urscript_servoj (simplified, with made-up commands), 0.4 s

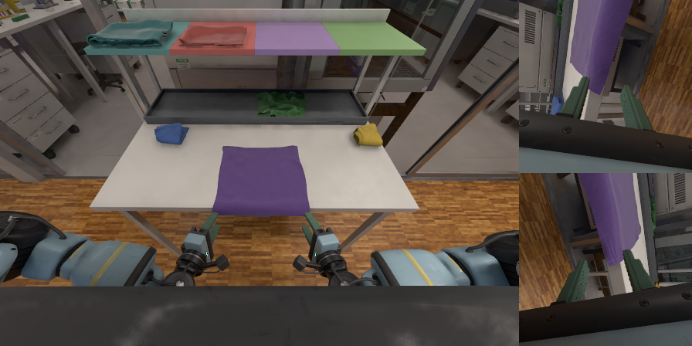R joints 74 45 -117 124 -40 -80 23, 408 -149 797, 92 20 -34, 35 0 94, 48. L joints 81 40 -125 124 -38 -84 28, 410 138 796, 91 -21 -34, -35 0 -94, 44. Torso joints 439. Base. Head 0 52. Camera 171 0 1344, 62 0 -78, 0 -100 0
right: servoj([1.2909, 0.7784, -2.0387, 2.1723, -0.7040, -1.3979, 0.4056])
right: rq_move(143)
left: servoj([1.4103, 0.7012, -2.1750, 2.1597, -0.6549, -1.4595, 0.4868])
left: rq_move(152)
set_torso([0.439])
set_base([0.000, 0.000, 0.0000])
set_head([-0.0013, 0.8993])

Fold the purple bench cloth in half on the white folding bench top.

right: servoj([1.2966, 0.7771, -2.0318, 2.1625, -0.6938, -1.3849, 0.4075])
right: rq_move(154)
left: servoj([1.4164, 0.7001, -2.1679, 2.1519, -0.6435, -1.4473, 0.4876])
set_head([-0.0005, 0.8976])
